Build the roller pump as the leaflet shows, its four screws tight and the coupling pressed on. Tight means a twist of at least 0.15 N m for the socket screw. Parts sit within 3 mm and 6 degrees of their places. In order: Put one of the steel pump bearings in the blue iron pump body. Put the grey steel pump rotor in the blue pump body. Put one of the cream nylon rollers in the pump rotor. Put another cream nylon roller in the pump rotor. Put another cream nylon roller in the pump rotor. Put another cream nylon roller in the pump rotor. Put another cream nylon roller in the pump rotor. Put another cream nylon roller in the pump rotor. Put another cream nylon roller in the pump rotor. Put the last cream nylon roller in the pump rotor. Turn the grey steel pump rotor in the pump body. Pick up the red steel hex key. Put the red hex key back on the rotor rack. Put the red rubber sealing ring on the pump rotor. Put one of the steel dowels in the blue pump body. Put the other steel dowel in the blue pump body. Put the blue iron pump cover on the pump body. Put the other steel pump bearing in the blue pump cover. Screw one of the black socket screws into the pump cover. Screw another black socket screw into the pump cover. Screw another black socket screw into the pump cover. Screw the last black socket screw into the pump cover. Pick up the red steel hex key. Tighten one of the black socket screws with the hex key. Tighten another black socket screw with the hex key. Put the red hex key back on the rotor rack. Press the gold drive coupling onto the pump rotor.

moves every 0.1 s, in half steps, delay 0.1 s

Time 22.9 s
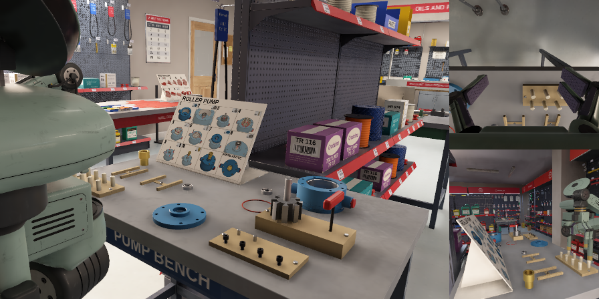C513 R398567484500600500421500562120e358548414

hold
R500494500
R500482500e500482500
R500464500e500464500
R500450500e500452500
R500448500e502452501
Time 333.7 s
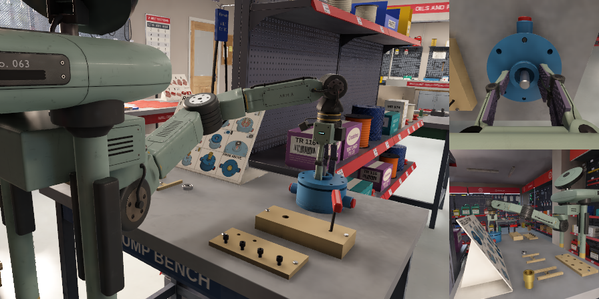C513 R575569499501600500561500579053e487529492

hold
R501492498
R501494498
R499496498
R498496499
R498496499
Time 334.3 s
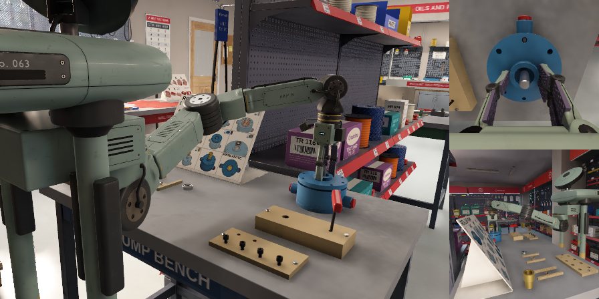C513 R575570499500600500561500579053e487529492

R498496499
R499496498
R499494498
R501494498
hold
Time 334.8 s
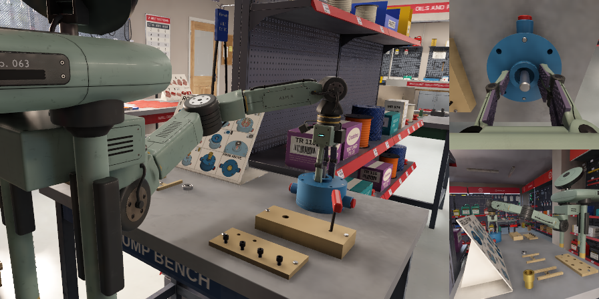C513 R575571499500600500561500579053e487530492

hold
hold
hold
R499492498
R499492498500502500507
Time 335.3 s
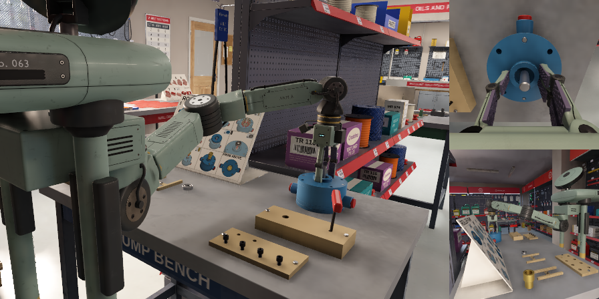C513 R575571499500600500561500579053e487530492

R500490500
R500498500500500500514
R498500499500500500503
R498502501500500500503
hold
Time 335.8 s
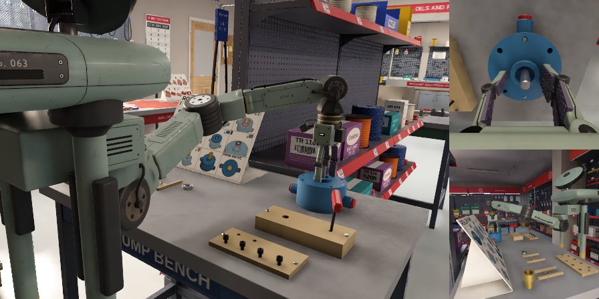C513 R575570499500600500562500579065e487530492

hold
hold
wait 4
R502502501
hold
hold
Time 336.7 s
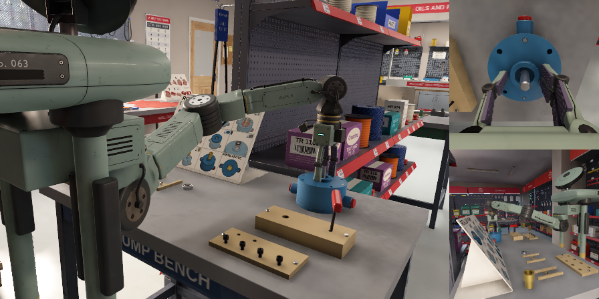C513 R575570499500600500562500579062e487530492

hold
R500494500
R498490501500500500505e499488496
R495482503
R490476507
R477476516500500500497
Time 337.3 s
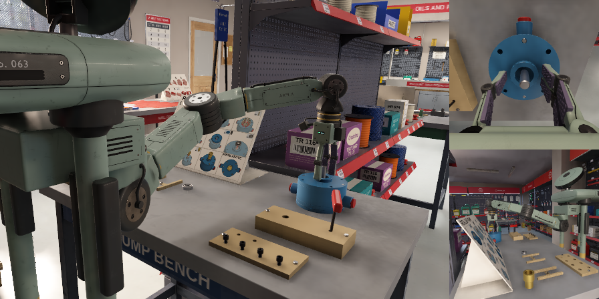C513 R575568500501600500562500579067e486528492

R462480524
R446486528
R435490531e438488521
R424494526
R413500519500500500495
